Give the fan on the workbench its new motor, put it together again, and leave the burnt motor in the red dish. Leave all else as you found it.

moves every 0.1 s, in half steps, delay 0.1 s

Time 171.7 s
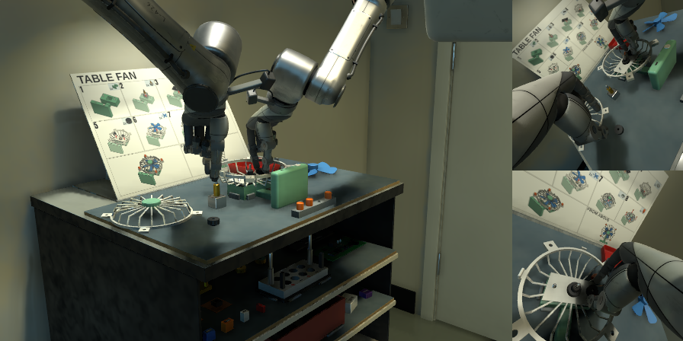C514 R504570537498600499468501595014t515529634i517571635m507548568r489546560e579464544 L481558482500600500533500405017t515473634i516426636m507453580r489457571e439455408

R504502495502576497500i499501500m500499505r500499504e451532462
R504500495502532497500
Rt500501500m500500507r500499506
Rm500500505r500499506
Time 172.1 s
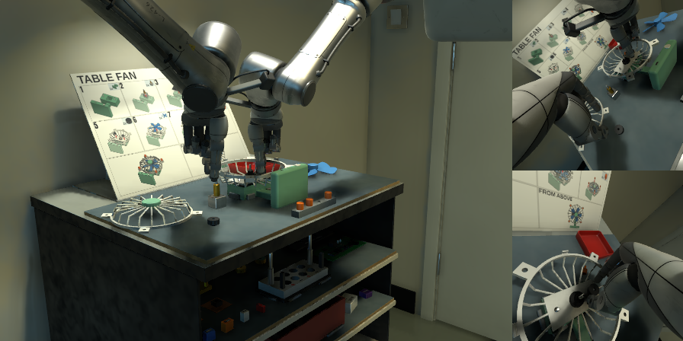C514 R504571537500600499513501599014t515529634i516572635m507547572r489545564e570470538 L481558482500600500533500405017t515473634i516426636m507453580r489457571e439455408

Ri500499500m499500507r500499507
Rt500503500i500495500
R501498498500498500500t500504500r500500502
Ri500495500
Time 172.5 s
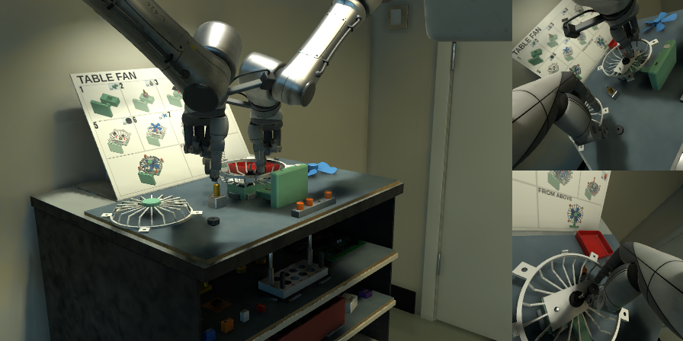C514 R504571537500600500512500599011t515531634i516569636m506546580r489543571e569470538 L481558482500600500533500405017t515473634i516426636m507453580r489457571e439455408

Rt500498500i501495500
R502498501t500499500i500499500
R502498501500494500500t501507499i501493498m500500499r500500499
R501498498500458500500t502515496i502487495m501500497r500500497
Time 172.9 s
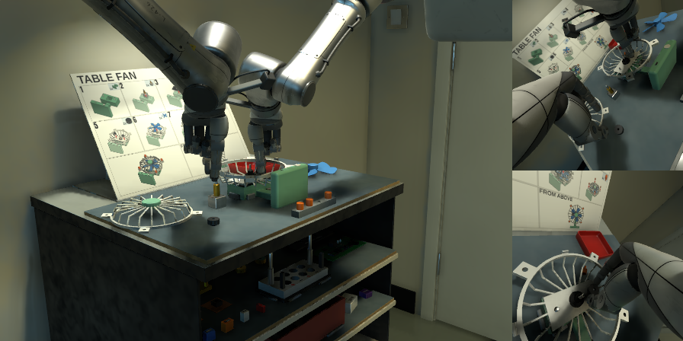C514 R504571537500600500511500599010t515530634i517566636m506547580r489544571e569470538 L481558482500600500533500405017t515473634i516426636m507453580r489457571e439455408

R503498500502420501500t502519494i503482493r500500497e538474529
R504498501502400501500t501518495m500500496r500500497
R503498500499394502500t501518495m500500497r500500497e559466538
R503498500497392500500t501517495m500500497r500500497
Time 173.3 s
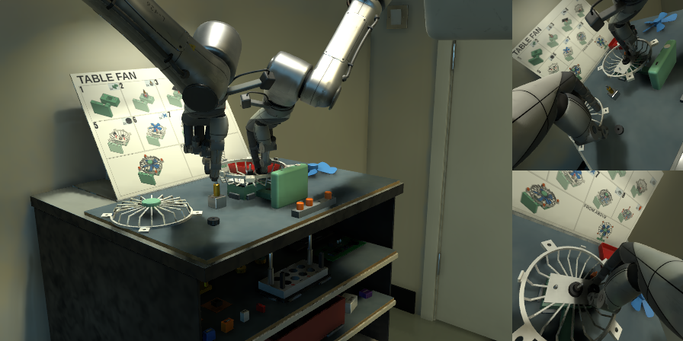C514 R503571537500600501464499593006t516533634i517564635m507547577r489544568e576465542 L481558482500600500533500405017t515473634i516426636m507453580r489457571e439455408

R503496500499392502500t501518495m500500497r500500497e560478531
R503496500499392502500t501517495m500500497r500501497
R503498500497396500500t501518494m500500497r500501497
R504498501497432500500t501518494m500500497r500501497
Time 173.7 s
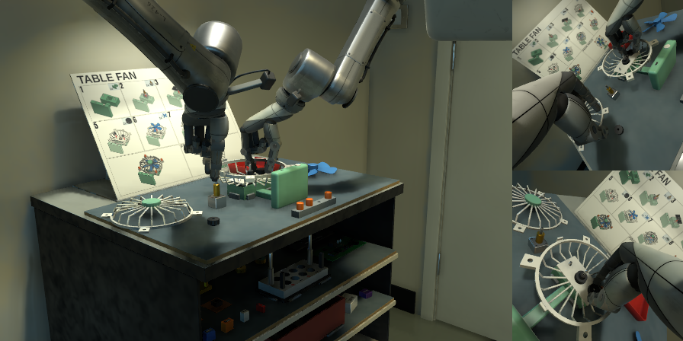C514 R503571536501600501405500531006t516533634i517564635m507547573r489544564e587460549 L481558482500600500533500405017t515473634i516426636m507453580r489457571e439455408

R506498502496474502500t501518494m500500497
R504498501t501517495m500501497r500501498
R503498500499500502500t501516495
Rt501513496i502486495r500501499
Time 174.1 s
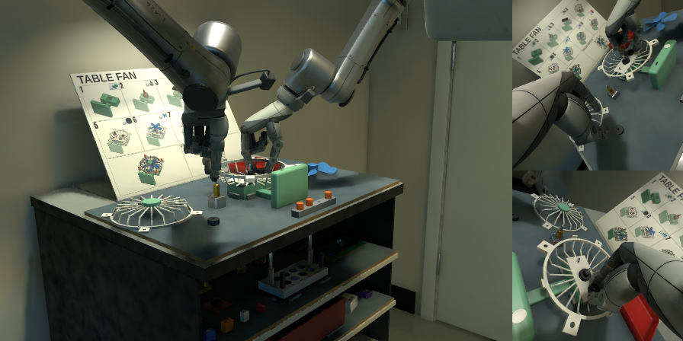C514 R503571536500600500401500511006t516534634i517565635m507548569r489545561e592461550 L481558482500600500533500405017t515473634i516426636m507453580r489457571e439455408

Rt500505499i500495499m500500501r500500501
R503498500500506500500t500499500i500501500m500499501r500499501
R503498500500546500500e478494493
R502496501500590500500t500499500
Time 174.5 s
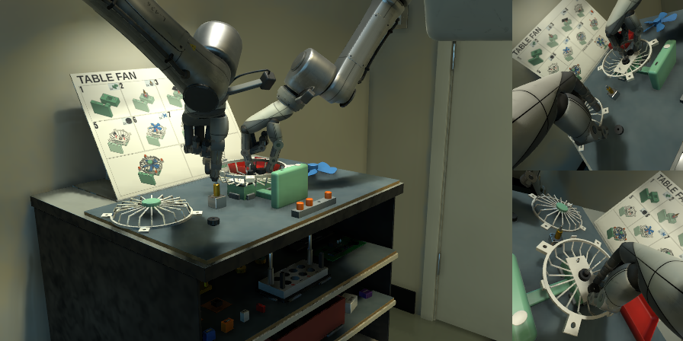C514 R503571536500600500401500516008t516533634i517567635m507547569r489545561e592461550 L481558482500600500533500405017t515473634i516426636m507453580r489457571e439455408

R503494500500614500500i500500499e437504474
R502494497501620498500t500499500i500502500
R502494497504620498500t500499499e425522460
R502498497502620497500t500499499
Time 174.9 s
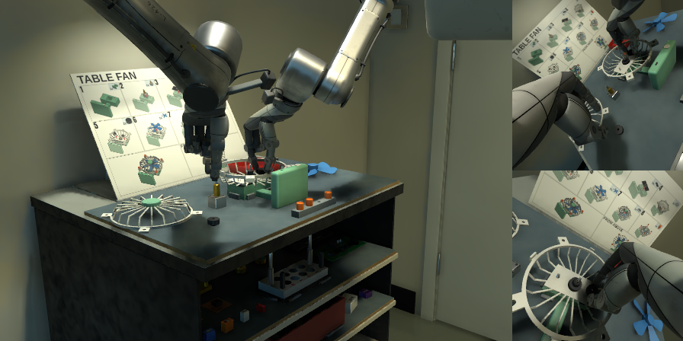C514 R504570537499600498445501584011t515531634i517568635m507547569r489545561e582462546 L481558482500600500533500405017t515473634i516426636m507453580r489457571e439455408

R502500497502620497500e426544448
R504504495502616497500
R505502494502578497500
hold
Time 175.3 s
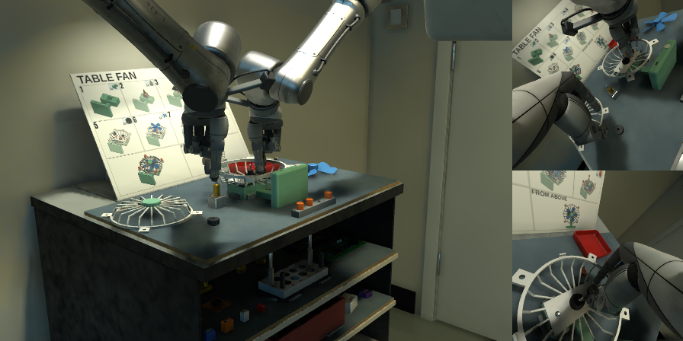C514 R504570537498600499518501598012t515529633i517569635m507547569r489545561e569470538 L481558482500600500533500405017t515473634i516426636m507453580r489457571e439455408

Rt500501501i499502500m500500504r500499503
R503498500501500498500t500500501m500500507r500499506
Ri499502500m500500503r500499506
Ri500499500m499500507r500500507
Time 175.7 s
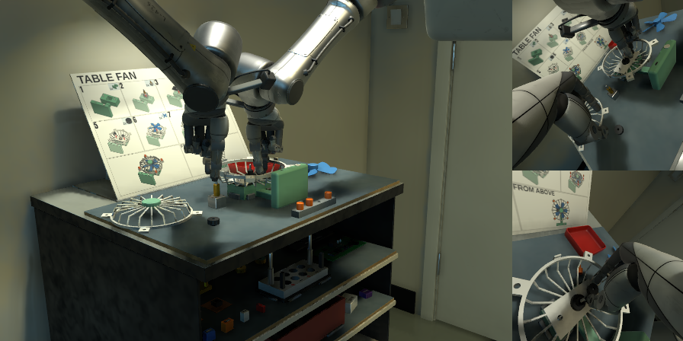C514 R504571537500600500531500595013t515530634i517571635m507547574r489544566e567472536 L481558482500600500533500405017t515473634i516426636m507453580r489457571e439455408

R500498500t501504500i500496500e489496494
Rt501505500r500500503e489496494
Ri500495500
R503498500500498500500t500499500i500495500
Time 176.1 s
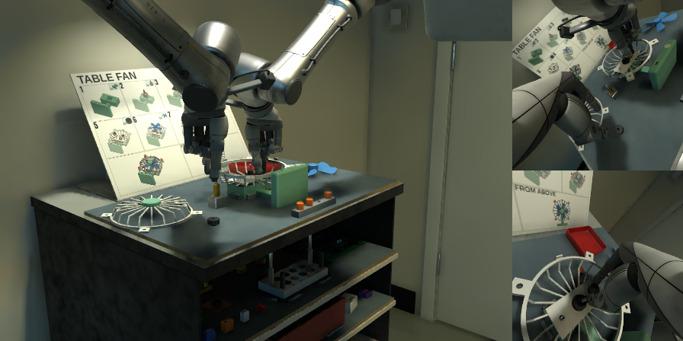C514 R504571536500600500531500595009t515532634i517568635m506547580r489544571e566471535 L481558482500600500533500405017t515473634i516426636m507453580r489457571e439455408

Ri500497500
R503498500500494500500t501508498i501494498r500500499
R503500500500456500500t502515496i502490496m500500497r500500497
R502498501500410500500t501510498i501493498e539468535
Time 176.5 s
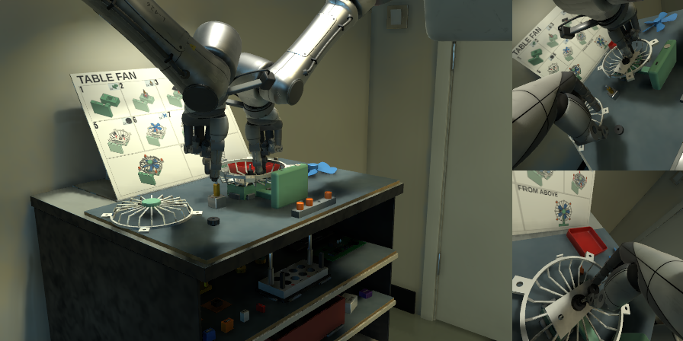C514 R503571537501600500525500597008t516532634i517566635m506547580r489544571e566471535 L481558482500600500533500405017t515473634i516426636m507453580r489457571e439455408

R503498500499386502500t501509498i501493498m500500496r500500497
R503498500499380502500t501511497i501491497m500500497r500500497e564464545
R504498501499380502500t501513496i502489496m500500497r500500497e565464540
R503498500499380502500t501515496i502488496m500500497r500500497
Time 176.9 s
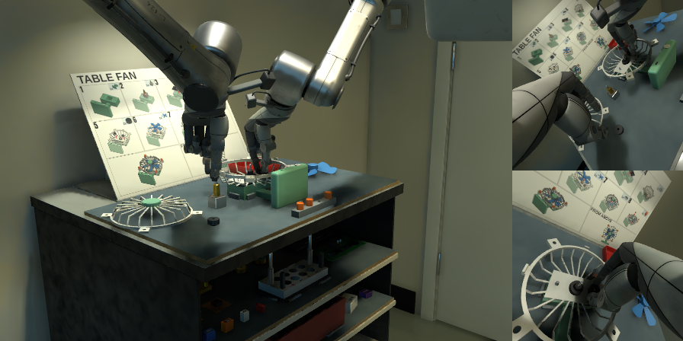C514 R503571536501600501446500584007t516533634i517565635m507547575r489544567e576464543 L481558482500600500533500405017t515473634i516426636m507453580r489457571e439455408

R503498500498380503500t501517495i502486495m500500497r500501497
R504496501496384502500t501519494i502485494m500500497r500501497
R506498502497424500500t502519494m500500497r500501497
R506498502499470502500t502518494m500500497
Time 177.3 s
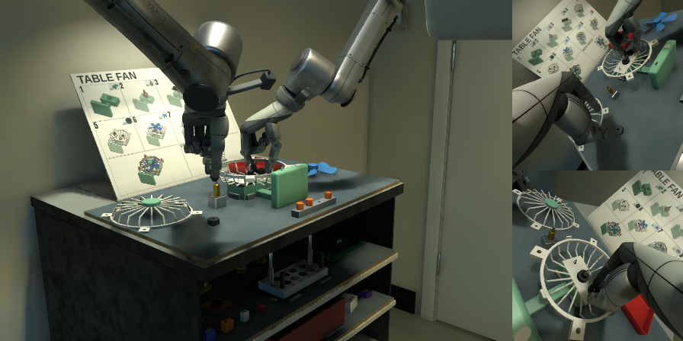C514 R503571536500600501401500517006t516534634i517565635m507547572r489545563e589460549 L481558482500600500533500405017t515473634i516426636m507453580r489457571e439455408

Rt501517495i503483494m500500497r500501498
Rt501516495m500501498
Rt501513496i503486495r500501499
Rt500505499i500495499m500500501r500500501
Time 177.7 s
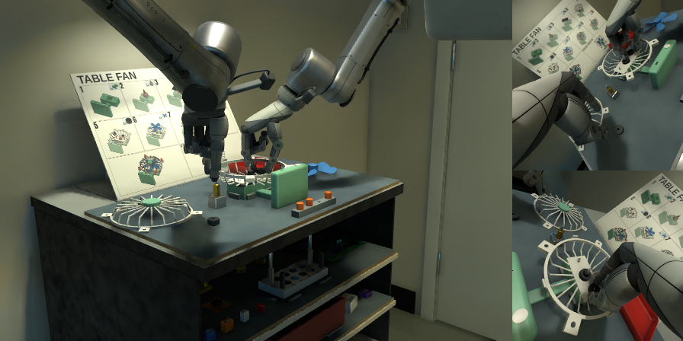C514 R503571536500600501401500511006t516535634i517566635m507548568r489546561e592461550 L481558482500600500533500405017t515473634i516426636m507453580r489457571e439455408

R502498501497506500500t500499500i499500500r500499501
R500498503497546500500i499500500e473490492
R500498503500592500500t500499500i500501500
R500494500503614500500
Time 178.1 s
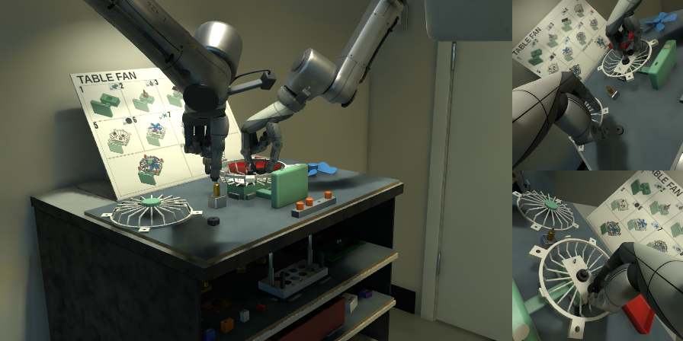C514 R503571537499600499406500533009t516532634i517567635m507548569r489545562e590461550 L482558482500600500533500405017t515473634i516426636m507453580r489457571e439455408

R502492497501620498500t500499499i500502499e430514466
R502494497501620498500e425522460
R502498497502620497500i500502500e421536452
R502502497504622495500
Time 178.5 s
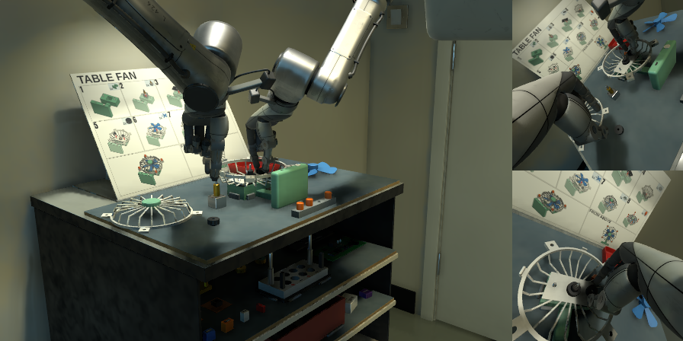C514 R504570537498600498465501594012t515530633i517569634m507548570r489545562e579462544 L481558482500600500533500405017t515473634i516426636m507453580r489457571e439455408

R502502497504616495500t500501500e432548445
R505504494502576497500
Rt500502500
R504498498501506498500
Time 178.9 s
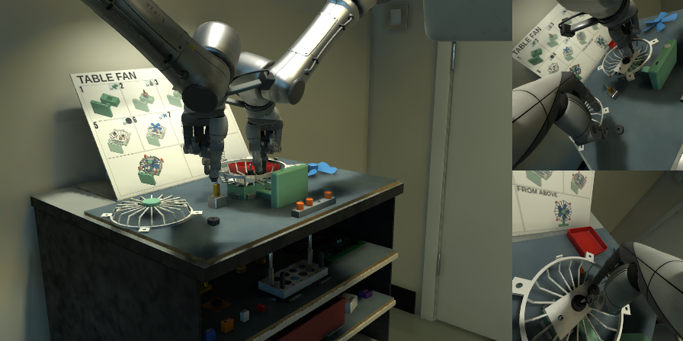C514 R504571537499600500530500595013t515530633i517570635m507548570r489545562e567471536 L481558482500600500533500405017t515473634i516426636m507453580r489457571e439455408

hold
hold
Rt499498501m500499511r500499510
Ri500497501
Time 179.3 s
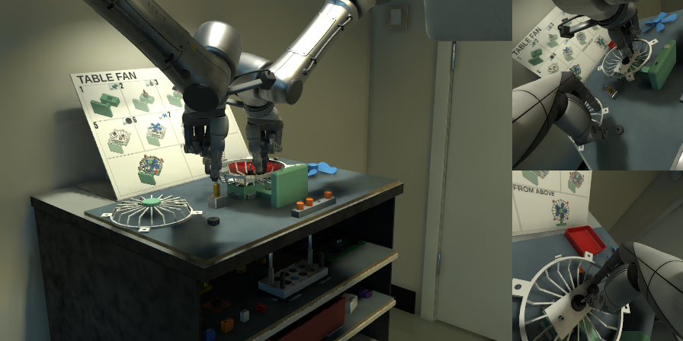C514 R504571537500600500531500595012t515530634i517570635m507548570r489545562e566471535 L481558482500600500533500405017t515473634i516426636m507453580r489457571e439455408

R501500498500498500500i500497500
Ri500495500r500500502
R503498500i500494500
R503498500500490500500t501502500i500499500
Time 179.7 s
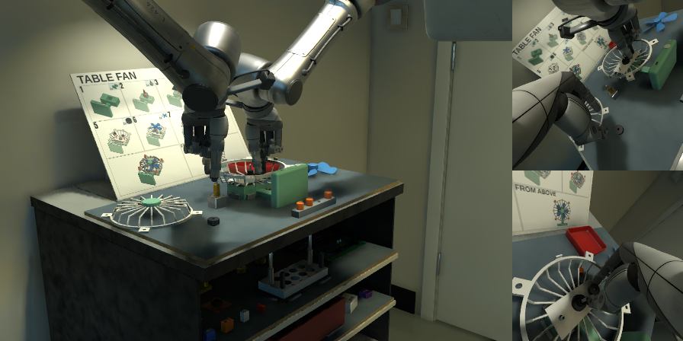C514 R504571537500600500530500595012t515528635i517567636m507547580r489544571e566471535 L481558482500600500533500405017t515473634i516426636m507453580r489457571e439455408

R503498500500450500500t501507498i501496498m500500499r500500499
R502498501500406500500t501513497i502490496m500500497r500500497e539466535
R503498500499386502500t502518495i503484494m500500496r500500497
R503496500499382502500t501518495i502484494r500500497e564458545
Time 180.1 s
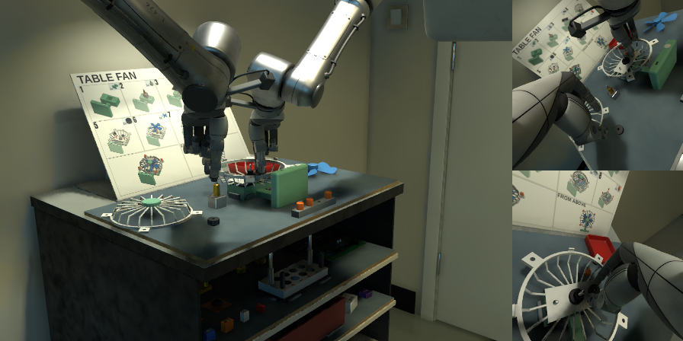C514 R503571537501600501485500599007t516532634i517564635m507547579r489544569e570467539 L481558482500600500533500405017t515473634i516426636m507453580r489457571e439455408

R503496500499380502500t501518495i502484494m500500497r500500497
R503496500499378502500t501517495m500500497r500500497e566474536
R503496500498378503500t502518494m500500497r500500497
R504496501496386502500t502518494m500500497r500501497
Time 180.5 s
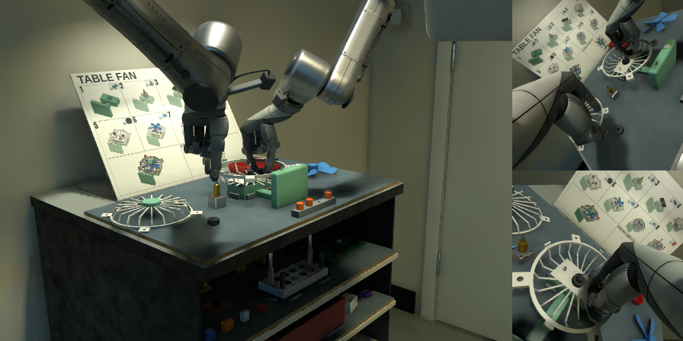C514 R503571536501600501414500551007t516533634i517564635m507547575r489544566e583460547 L481558482500600500533500405017t515473634i516426636m507453580r489457571e439455408

R506496502497430500500t502518494m500500497r500501497
R506496502499474502500t501517495m500500497r500501497
Rt501516495m500500497
Rt501516495m500500497r500501498
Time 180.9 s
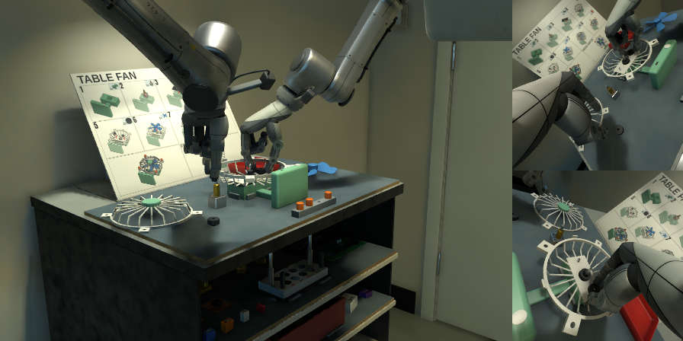C514 R503571536500600501401500510006t516534634i517565635m507547571r489545562e591460550 L481558482500600500533500405017t515473634i516426636m507453580r489457571e439455408

Rt500512497i502487496r500501499
Rt500504499i501496499m500500501r500500501
R503498502499508502500t500499500i500500499m500500502
R502498501499550502500i500500499e476492492
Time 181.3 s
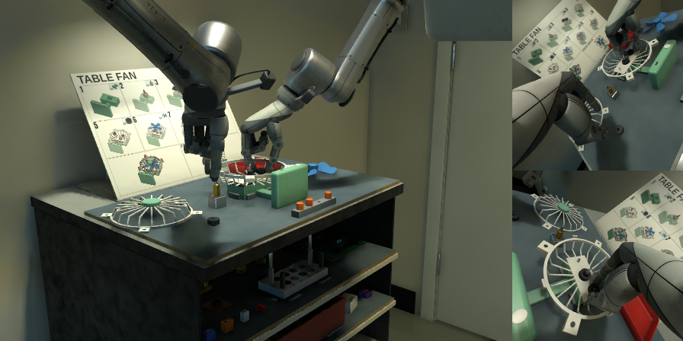C514 R503571536500600500401500511007t516534634i517566635m507547570r489545561e592461550 L481558482500600500533500405017t515473634i516426636m507453580r489457571e439455408

R500496503500596500500t500499500i499500500
R502494501501616498500t500499500
R502494497501620498500t500498499i500502500e430512466
R502494497502622497500
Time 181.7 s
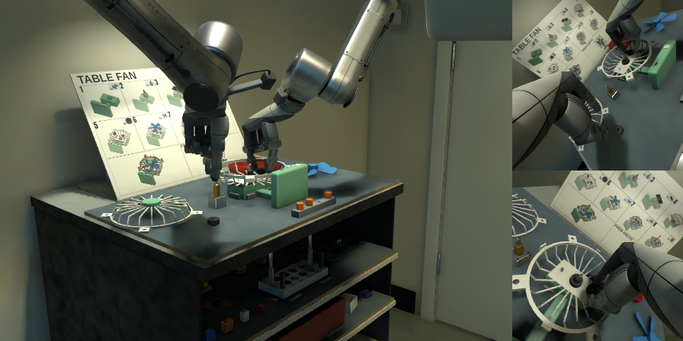C514 R504570537499600498430500571011t515530634i517567635m507547571r489545562e585460548 L481558482500600500533500405017t515473634i516426636m507453580r489457571e439455408

R502498497502620497500e421532452
R505502496502620497500i500502500m500500502r500499501
R502502497502612497500t500500501i500502500r500499503e435548447
R504502495504572495500t500501501m500499503r500499504
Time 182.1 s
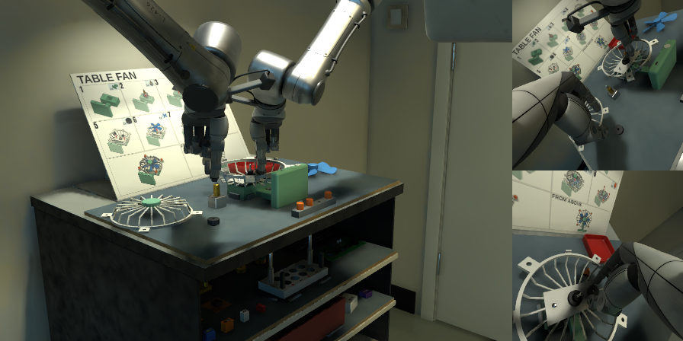C514 R504570537498600499510501600013t515529633i517569635m507547572r489545563e571467539 L481558482500600500533500405017t515473634i516426636m507453580r489457571e439455408

R504500495502528497500i499502500m500499504r500499505
Rm500499504r500499505
Rm500499503r500500504
Rt500501500m499501505r500500503
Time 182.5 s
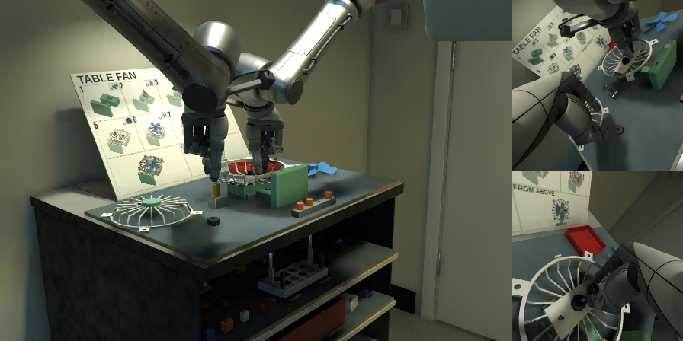C514 R504571537500600500531500595013t515530634i516572635m507546576r489543569e566470535 L481558482500600500533500405017t515473634i516426636m507453580r489457571e439455408

Rt501504500i501496500
hold
Rt500504500i500496500
R502498501500498500500t500499500i500496500
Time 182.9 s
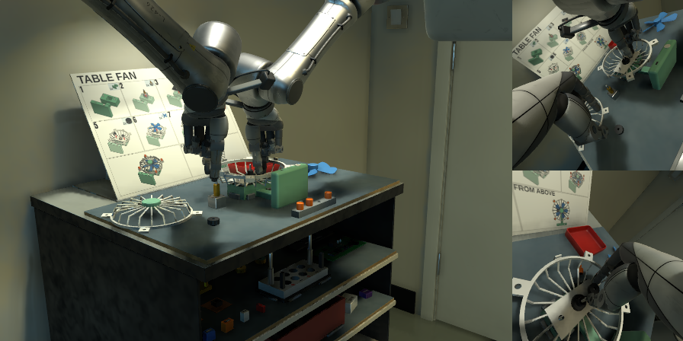C514 R504571536500600500531500595010t516532634i517569635m506547580r489543571e566470535 L481558482500600500533500405017t515473634i516426636m507453580r489457571e439455408

Rt500498500
R502498501500490500500i500496500
R502498501502450501500i500496500
R503498500502408501500t500502500i500499500e539466535
